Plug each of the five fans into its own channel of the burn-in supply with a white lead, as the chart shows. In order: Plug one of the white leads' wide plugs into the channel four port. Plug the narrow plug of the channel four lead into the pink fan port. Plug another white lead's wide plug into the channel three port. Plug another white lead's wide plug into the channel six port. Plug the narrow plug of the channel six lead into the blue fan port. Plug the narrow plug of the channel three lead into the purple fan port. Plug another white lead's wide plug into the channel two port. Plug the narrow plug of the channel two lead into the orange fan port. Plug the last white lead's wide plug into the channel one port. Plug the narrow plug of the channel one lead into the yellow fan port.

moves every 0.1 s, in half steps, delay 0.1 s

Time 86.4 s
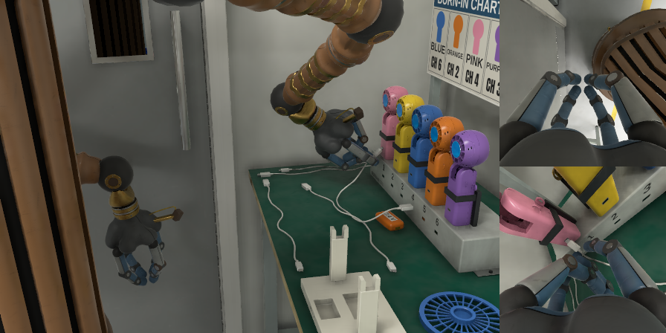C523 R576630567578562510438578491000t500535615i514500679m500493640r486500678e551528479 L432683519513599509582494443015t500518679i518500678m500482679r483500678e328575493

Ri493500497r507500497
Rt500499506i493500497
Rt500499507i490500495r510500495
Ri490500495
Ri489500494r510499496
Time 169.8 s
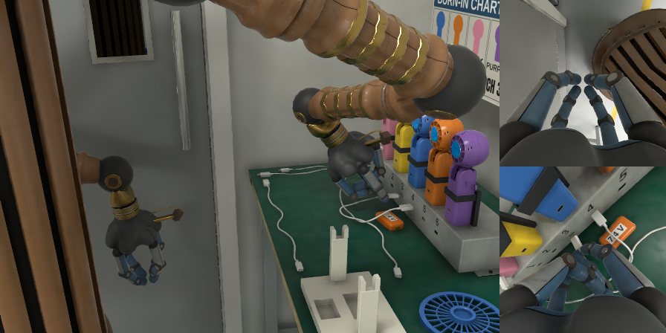C523 R575639531560580501421560485000t500534614i507501678m500491639r486499680e572550439 L432683519513599509582494443015t500518679i518500678m500482679r483500678e328574493

Rt500500505i501496499r506502499
Rt500499504i504496500r507502498
Ri504496500r509502496
Rt500500505r510502495
hold
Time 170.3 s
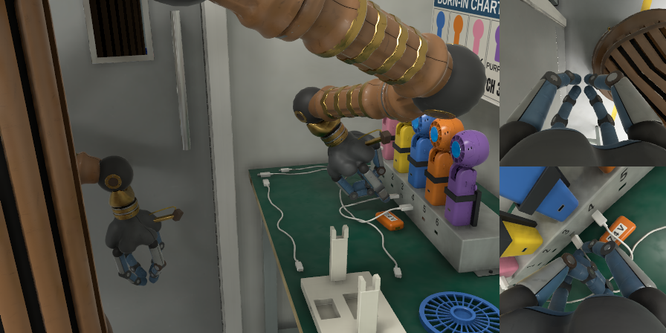C523 R575639531560580500421559485000t500534614i513499679m500491639r491500680e572550440 L432683519513599509582494443015t500518679i518500678m500482679r483500678e328574493

hold
hold
R502500496506500499500
R501500494510500501500
R501498494512500501500
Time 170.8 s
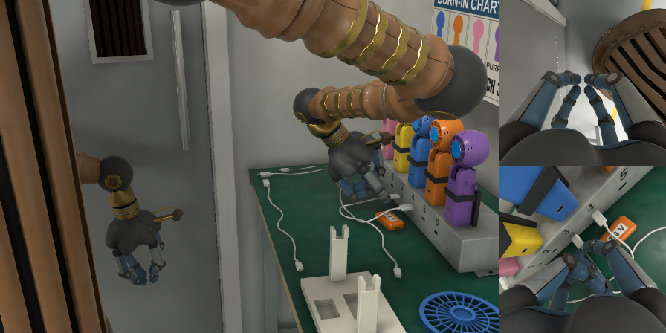C523 R575639531560580502421560486000t500534614i514499679m500491640r493501679e572550439 L432683519513599509582494443015t500518679i518500678m500482679r483500678e328574493

R502498496512500501500
R502500496512500503500
R501500494512500503500
R501500494514498501500
R501498494512500501500
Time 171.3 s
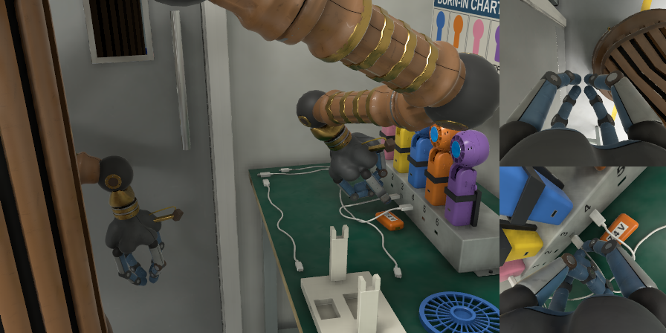C523 R575639530559580512420560493000t500534614i515499679m500491639r493501679e574552432 L432683519513599509582494443015t500518679i518500678m500482679r483500678e328574493

R502498496508500501500
hold
hold
hold
R504498502
R506498503
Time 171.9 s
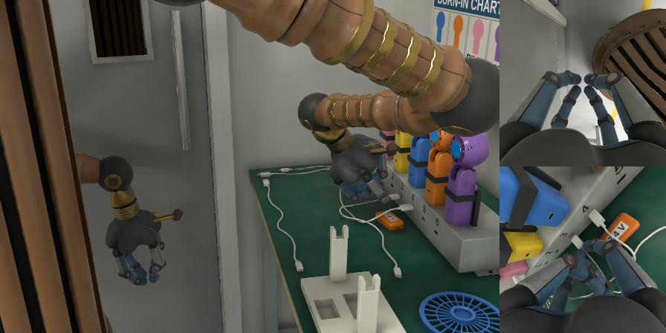C523 R575640530558580516420560496000t500534615i515499679m500492640r493501678e575553428 L432683519513599509582494443015t500518679i518500678m500482679r483500678e328574493

R506498501
R508498501t500500506i494501499r494496501
R510498501r494494501
R510498499t500500507r494492501
Ri494496499r495490501
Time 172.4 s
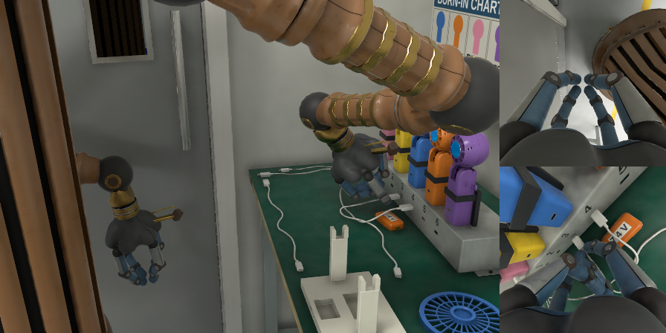C523 R576640531558580515420559496000t500534614i512503679m500491639r490502679e575553429 L432683519513599509582494443015t500518679i518500678m500482679r483500678e328574493

Ri494493499r499491500
Rt500499505i495491499r502491499
hold
hold
R510498497t500500505i506500501r508507498
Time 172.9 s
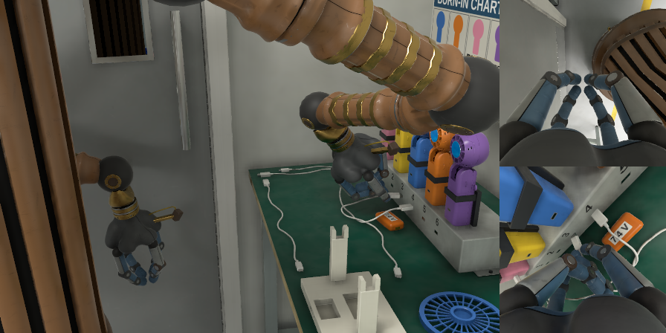C523 R576639531558580516420559496000t500534614i506500679m500492639r484496681e575553428 L432683519513599509582494443015t500518679i518500678m500482679r483500678e328574493

Rt500500506r507510498
R510498497498500498500i506500501r507510498
R508498495494500499500t500500507i505495501r509507496
R505498493494500499500i503491500r510501495
R506498495494500499500i499490499r509495495
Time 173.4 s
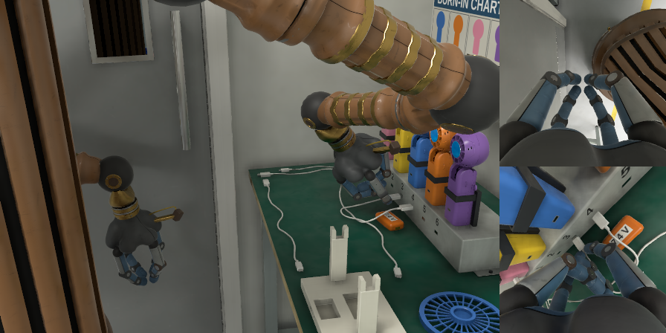C523 R577639530558580514420560494000t500534614i513505679m500491639r490506679e575552429 L432683519513599509582494443015t500518679i518500678m500482679r483500678e328574494

R508498495494500499500
R508498495494500499500
Rt500499504i494496499r494491501
Rt500499505i494494499r493490502
Ri494493499r493490502
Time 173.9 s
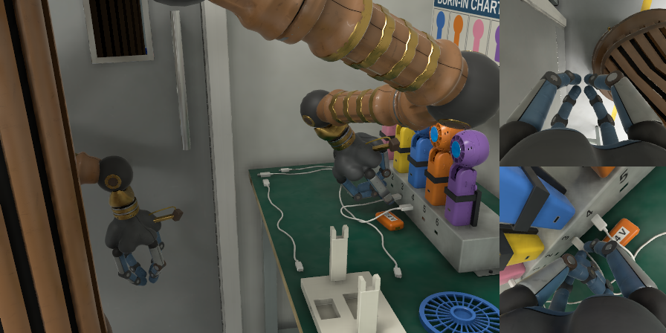C523 R577639530559580510420559491000t500534615i514502680m500492640r493504678e575552431 L432683519513599509582494443015t500518679i518500678m500482679r483500678e328574493

R510498497t500500506i494491498r494490502
Rt500500507i494491498r496490502
Ri494491498r500490501
hold
hold
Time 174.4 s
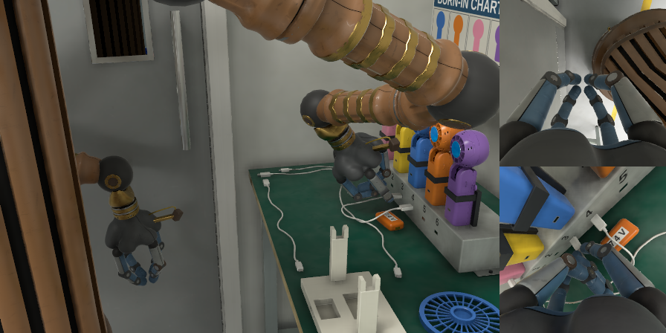C523 R577639530558580510420559491000t500534615i507498679m500492640r485498680e575552431 L432683519513599509582494443015t500518679i518500678m500482679r483500678e328574493

R512498501
R516498502
R518498502
R520500502t500500506i505502501r505502498
Ri506503501r508503496
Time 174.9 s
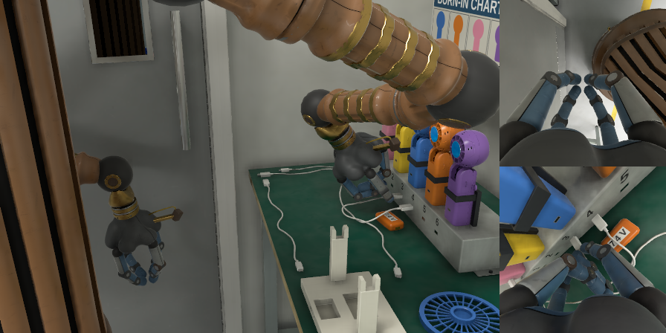C523 R577639530558581510420559491000t500534615i508499679m500492639r487499680e575551431 L432683519513599509582494443015t500518679i518500678m500482679r483500678e328575493

Rt500500507i506501501r511501495
Ri506496501r511496494
Ri503490500r510490495
R508500495t500499505i499490500
R503500494
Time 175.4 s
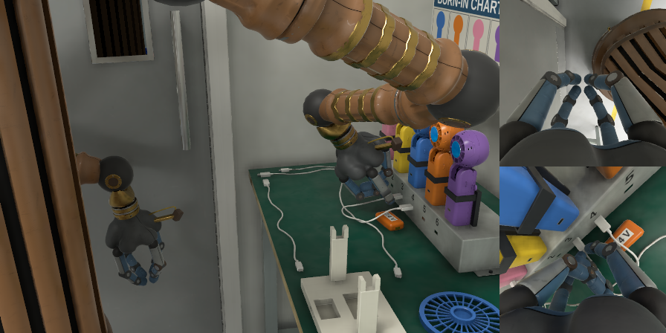C523 R579639531558581510420559491000t500534615i514505679m500492640r492505678e575551431 L432683519513599509582494443015t500518679i518500678m500482679r483500678e328575494

R501498494
R499500494
R497500494
R497498494
Rt500500507i495502498r498502500
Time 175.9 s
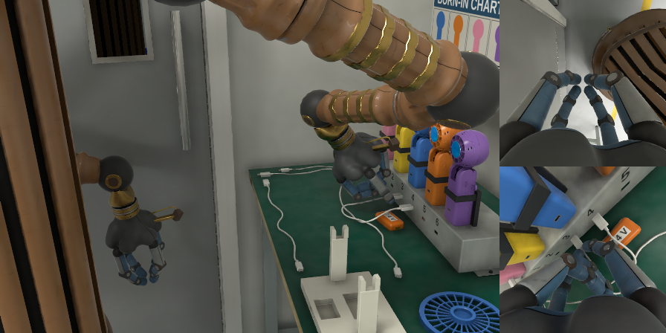C523 R577639530559580510420559491000t500534614i513498680m500491639r492498679e575552431 L432683519513599509582494443015t500518679i518500678m500482679r483500678e328574494

Ri492505497r497505500
Ri491507497r496507501
Rt500500505i491505496r498506500
Rt500499504i493502496r502504499
R498500498i496498497r506501498
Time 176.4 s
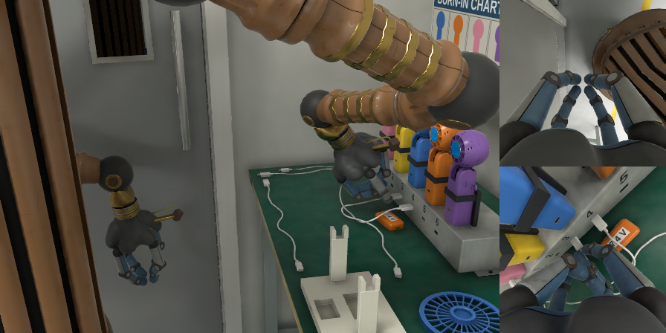C523 R577639530559580510420560491000t500534615i508504679m500492640r486503680e575552431 L432683519513599509582494443015t500518679i518500678m500482679r483500678e328574494

Rt500500505i506500501r500502499
Rt500500506r497502500
Ri506501501r494503501
Rt500500507i506500501r495500500
Ri506498501r497497500
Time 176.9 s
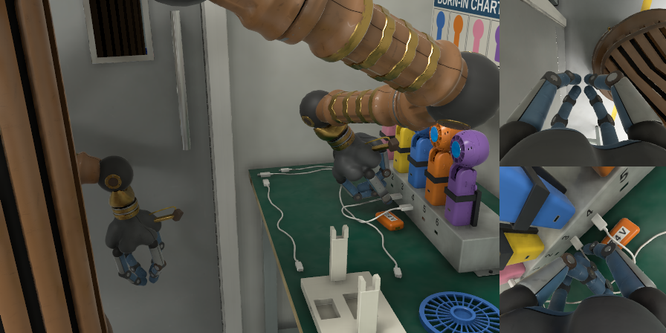C523 R577639530559580510420560491000t500534614i512504679m500491639r484504680e575552431 L432683519513599509582494443015t500518679i518500678m500482679r483500678e328574493

Ri506497500r498496499
Rt500500505i505497500r499497499
Rt500499504i503498500
Ri502498500
Rt500500505
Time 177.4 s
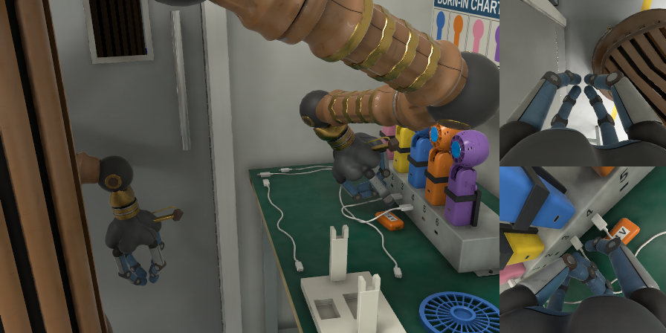C523 R577639530559580510420560491000t500534614i519501679m500492640r481501679e575552431 L432683519513599509582494443015t500518679i518500678m500482679r483500678e328574493

Rt500500506
hold
Rt500500507
R498496498
R490484497498500500500
R479470496496500500500t500500505
R471464495494500501500t500499504e504482516
